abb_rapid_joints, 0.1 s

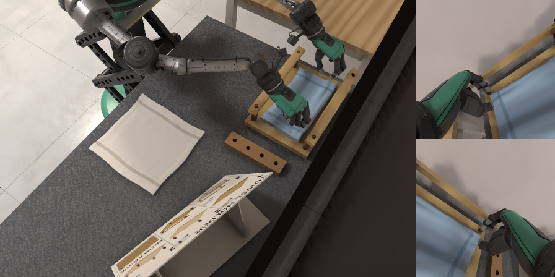R joints 82 13 -66 49 36 -54 41, 767 -92 101, 20 0 -98, 98 0 20, 23, tips 15 28 124, 24 66 125, 6 66 125, -10 40 66, -22 39 59. L joints 74 15 -48 53 27 -57 30, 767 140 98, 20 0 -98, -98 0 -20, 23, tips 15 -28 125, 24 -66 125, 6 -66 125, -10 -40 66, -22 -39 60. Torso joints 230. Base. Camera 924 -774 1077, -30 42 -86, 82 57 0
T_ROB_R: MoveAbsJ [82.2,12.6,-66.4,48.9,35.6,-54.4,40.8], vmax, fine, tool0;
T_ROB_R: g_MoveTo 22.8;
T_ROB_R: Set_thumb [14.9,28.1,124.5];
T_ROB_R: Set_index [23.7,65.7,125.4];
T_ROB_R: Set_middle [6.3,66.1,125.4];
T_ROB_R: Set_ring [-9.9,39.9,66.0];
T_ROB_R: Set_little [-21.5,39.4,59.5];
T_ROB_L: MoveAbsJ [73.9,14.6,-48.0,52.7,27.1,-57.3,30.1], vmax, fine, tool0;
T_ROB_L: g_MoveTo 23.2;
T_ROB_L: Set_thumb [14.9,-27.7,124.6];
T_ROB_L: Set_index [23.8,-65.6,125.3];
T_ROB_L: Set_middle [6.1,-66.2,125.2];
T_ROB_L: Set_ring [-9.9,-40.0,65.9];
T_ROB_L: Set_little [-21.6,-39.2,59.6];
Set_torso [230.1];
Set_base [0.0,0.0,0.0];

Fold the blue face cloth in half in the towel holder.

T_ROB_R: MoveAbsJ [83.6,12.3,-65.4,48.6,37.8,-57.2,38.9], vmax, fine, tool0;
T_ROB_R: g_MoveTo 23.0;
T_ROB_R: Set_thumb [14.8,27.3,124.5];
T_ROB_R: Set_middle [6.3,66.0,125.4];
T_ROB_R: Set_ring [-9.9,40.3,65.8];
T_ROB_R: Set_little [-21.8,39.7,58.9];
T_ROB_L: MoveAbsJ [75.3,14.5,-47.3,53.0,29.1,-60.5,28.2], vmax, fine, tool0;
T_ROB_L: g_MoveTo 23.4;
T_ROB_L: Set_thumb [14.8,-27.9,124.6];
T_ROB_L: Set_index [23.3,-66.4,124.9];
T_ROB_L: Set_ring [-9.9,-39.9,65.9];
T_ROB_L: Set_little [-21.1,-38.9,60.0];
